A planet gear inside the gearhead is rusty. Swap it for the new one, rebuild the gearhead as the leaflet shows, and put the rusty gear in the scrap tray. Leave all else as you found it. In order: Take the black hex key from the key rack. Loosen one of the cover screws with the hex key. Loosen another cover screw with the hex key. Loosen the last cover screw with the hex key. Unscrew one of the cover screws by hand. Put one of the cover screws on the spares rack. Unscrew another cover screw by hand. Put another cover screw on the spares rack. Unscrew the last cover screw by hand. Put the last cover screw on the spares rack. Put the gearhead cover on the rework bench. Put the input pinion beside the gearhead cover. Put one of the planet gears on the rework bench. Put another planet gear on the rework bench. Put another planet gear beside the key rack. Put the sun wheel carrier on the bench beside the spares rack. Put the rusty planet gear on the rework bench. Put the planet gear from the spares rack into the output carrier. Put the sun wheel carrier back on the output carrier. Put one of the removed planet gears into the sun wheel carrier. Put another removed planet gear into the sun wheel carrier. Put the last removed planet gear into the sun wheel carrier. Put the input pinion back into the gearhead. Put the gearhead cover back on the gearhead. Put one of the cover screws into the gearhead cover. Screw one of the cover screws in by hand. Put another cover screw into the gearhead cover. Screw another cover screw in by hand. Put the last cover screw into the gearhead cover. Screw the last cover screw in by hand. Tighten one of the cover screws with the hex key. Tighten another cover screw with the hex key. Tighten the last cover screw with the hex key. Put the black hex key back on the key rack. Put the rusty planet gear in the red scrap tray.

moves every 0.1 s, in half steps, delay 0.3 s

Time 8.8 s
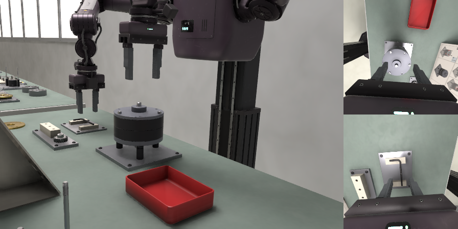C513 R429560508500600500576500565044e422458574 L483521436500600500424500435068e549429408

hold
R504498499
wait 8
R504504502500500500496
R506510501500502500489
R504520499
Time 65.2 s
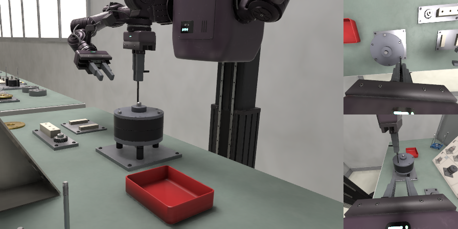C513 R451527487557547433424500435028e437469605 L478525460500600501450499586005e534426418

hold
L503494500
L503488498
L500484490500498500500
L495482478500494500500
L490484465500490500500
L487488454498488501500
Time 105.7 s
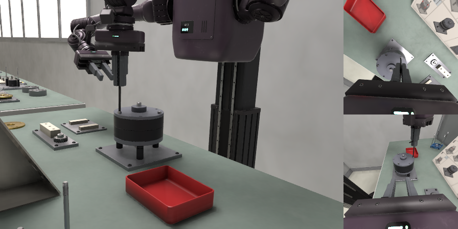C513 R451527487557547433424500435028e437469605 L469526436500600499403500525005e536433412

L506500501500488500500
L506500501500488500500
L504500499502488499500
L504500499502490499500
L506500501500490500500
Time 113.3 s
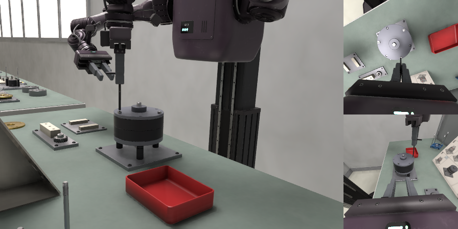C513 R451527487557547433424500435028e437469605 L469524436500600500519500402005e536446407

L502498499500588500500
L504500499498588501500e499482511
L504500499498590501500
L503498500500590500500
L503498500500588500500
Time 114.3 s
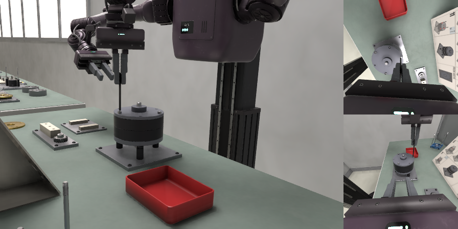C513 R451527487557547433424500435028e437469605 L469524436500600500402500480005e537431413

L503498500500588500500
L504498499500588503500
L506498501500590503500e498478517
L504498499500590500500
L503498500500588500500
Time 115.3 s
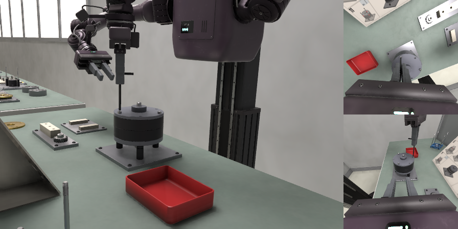C513 R451527487557547433424500435028e437469605 L469524436500600500494500600005e536421420

L503498500500588500500e498506497
L503500500500590500500
L502500499500590500500e497498502
L504498499500590500500e498504497
L504498499500568500500
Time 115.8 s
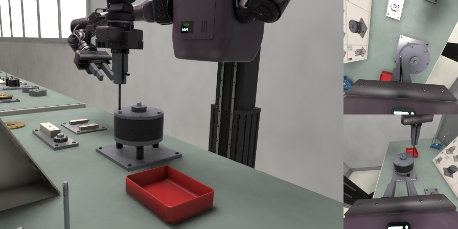C513 R451527487557547433424500435028e437469605 L469524436500600500571500571005e537421420

L503498500500532500500
L503498500
hold
hold
hold
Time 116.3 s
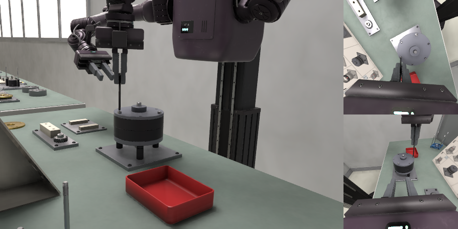C513 R451527487557547433424500435028e437469605 L469524436500600500599500513005e537420421

L503500500
L503502500
L503504500
L503504500
L503504500
L503504500
hold
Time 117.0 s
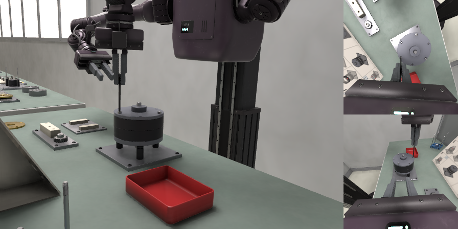C513 R451527487557547433424500435028e437469605 L469525436500600500599500513005e536420421

L502504499
hold
hold
hold
hold
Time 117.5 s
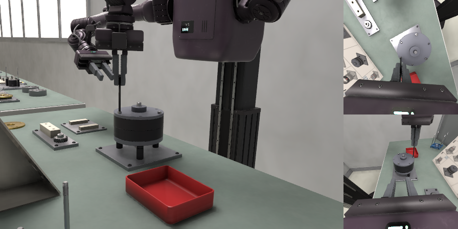C513 R451527487557547433424500435028e437469605 L469525436500600500599500513005e536421421

L503500500500500500500
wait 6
L502502499
hold
L502502499500496500500
L502502499500490500500
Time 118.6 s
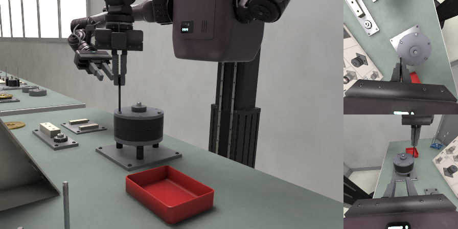C513 R451527487557547433424500435028e437469605 L469525436500600500599500513005e536421421

L504502499500486503500
L504504499500484503500
L503504500500484500500
L503502500500484500500
L503502500500484500500
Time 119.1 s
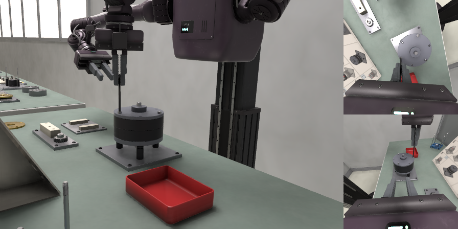C513 R451527487557547433424500435028e437469605 L469525436500600500598500519005e536421420

L503502500500484500500
L503504500500482500500
L503504498501482502500
L503502498501484502500
L502502499500484500500
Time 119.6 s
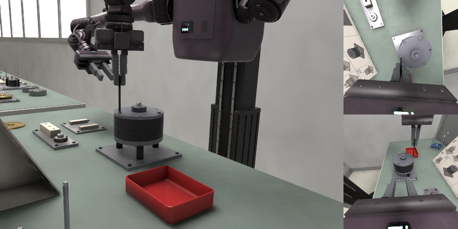C513 R451527487557547433424500435028e437469605 L469525436501600500594499535005e536422420

L503502500498484501500
L503504500498484501500
L503504500500484500500
L503502500500484500500
L503502500500484500500
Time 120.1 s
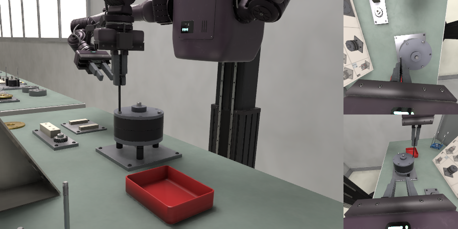C513 R451527487557547433424500435028e437469605 L469525436500600500587500549005e536423419

L504504499501484502500
L503504498501484502500
L502502499500484500500
L502502499500484500500
L503502500498484501500
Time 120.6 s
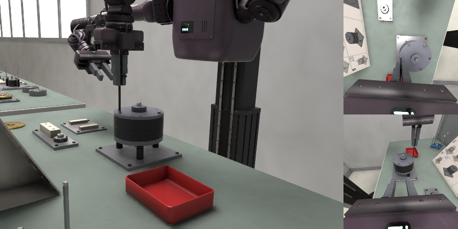C513 R451527487557547433424500435028e437469605 L469525436500600501579500562005e536424418

L503504500498482501500
L503502500500484500500
L504502499501484502500
L503504498501484502500
L502504499500484500500
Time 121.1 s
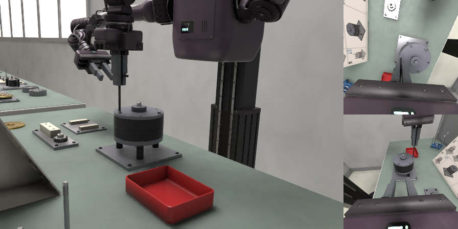C513 R451527487557547433424500435028e437469605 L469525436501600500568500573005e536425417

L503502500498484501500
L503502500498484501500
L502502499500482500500
L503504500500482500500
L502504499500484500500
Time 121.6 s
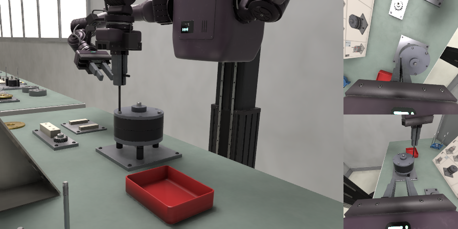C513 R451527487557547433424500435028e437469605 L469525436500600500557500582005e536427416

L503502498501484502500
L503502498501484502500
L503504500498484501500
L503502500498484501500
L502502499500484500500
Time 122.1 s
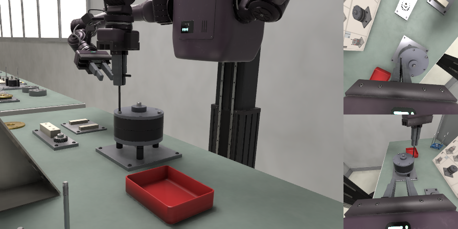C513 R451527487557547433424500435028e437469605 L469525436500600501543499590005e536428415

L503502500500484500500
L502504499500484500500
L502504499500484500500
L504502499500482503500
L504502499500484503500
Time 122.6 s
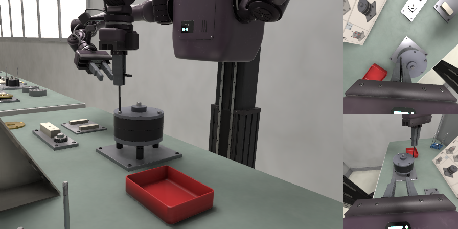C513 R451527487557547433424500435028e437469605 L469525436501600500529500596005e536429415

L502504499500484500500
L503504500500484500500
L503502500498484501500
L502502499500484500500
L502504499500484500500
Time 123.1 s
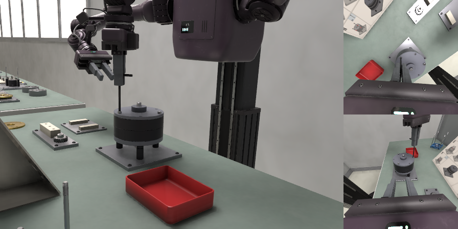C513 R451527487557547433424500435028e437469605 L469525436501600501516499599005e536430414

L503504500498484501500
L504502499500484503500
L503502498501484502500
L503502500500484500500
L502504499500482500500
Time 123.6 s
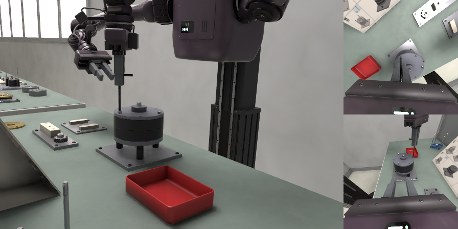C513 R451527487557547433424500435028e437469605 L469525436501600500499500600005e536431413

L502504499500482500500
L503504500498484501500
L503502500498484501500
L502502499500484500500
L503502500500484500500
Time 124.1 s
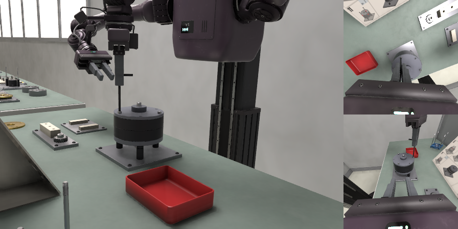C513 R451527487557547433424500435028e437469605 L469525436501600501483499599005e536432413

L502504499500484500500
L503502498501484502500
L504502499500484503500
L503502500498486501500
hold
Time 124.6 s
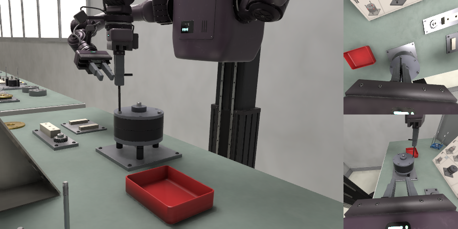C513 R451527487557547433424500435028e437469605 L469525436501600501469500595005e535433412

hold
hold
hold
L504504499
hold
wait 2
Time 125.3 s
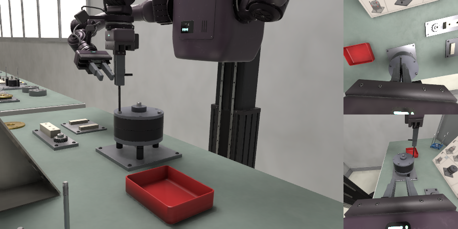C513 R451527487557547433424500435028e437469605 L469525436501600500462500592005e535434412

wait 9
L503506500
hold
L503508500500490500500
L504508499500472500500
L504508499500460500500
L503508498502456499500
L503502498502468499500
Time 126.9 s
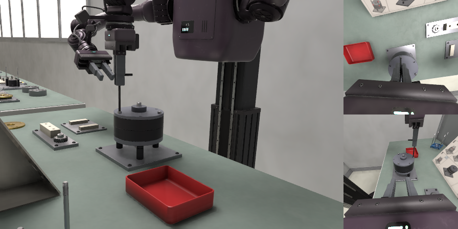C513 R451527487557547433424500435028e437469605 L469525436500600500456500590005e535434412

L504496499500488500500
L504496499498504501500
L504496499498508501500
L504498499501506502500
L504498499501504502500
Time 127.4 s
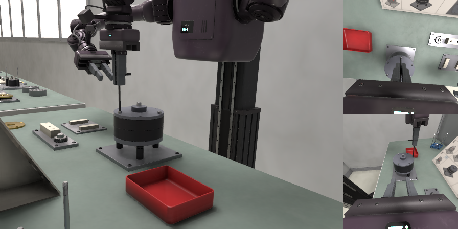C513 R451527487557547433424500435028e437469605 L469525436501600501436500576005e536436411

L503500500500502500500
hold
hold
hold
hold
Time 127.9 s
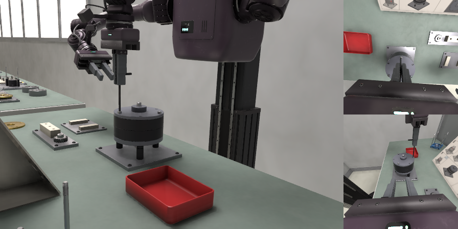C513 R451527487557547433424500435028e437469605 L469525436500600501439500579005e536436410

L504492499
L506488501e501484507
L518484503e512474508
L531482506500498500500
L543484506e533480497
L553488509498498501500e539474497
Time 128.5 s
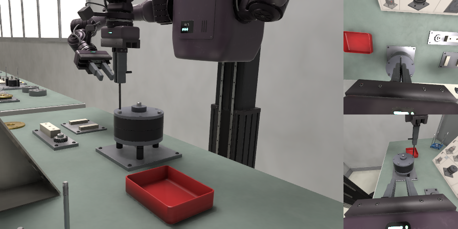C513 R451527487557547433424500435028e437469605 L469523436500600500439500579005e536434411

L557494511498498501500
L557498511500496500500
L553502509502496499500
L553506509502496499500e535502490
L550510508500496500500
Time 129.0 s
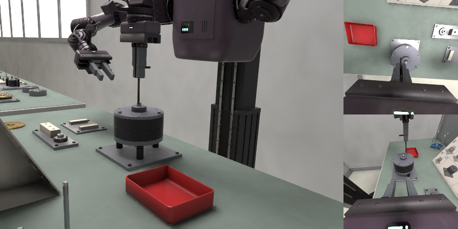C513 R451527487557547433424500435028e437469605 L482520439500600500437500578005e546428410

L542510507
L525508506500498500500
L510506502
L503504500
hold
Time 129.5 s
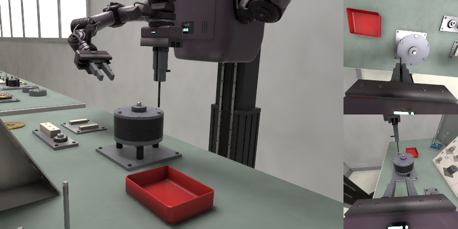C513 R451527487557547433424500435028e437469605 L493522441500600500435500576005e556430407

hold
hold
L502502499
L500504500
hold
L502500499
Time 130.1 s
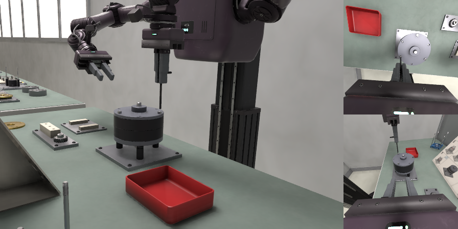C513 R451527487557547433424500435028e437469605 L494523441500600500434500575005e556430407

hold
hold
hold
hold
hold
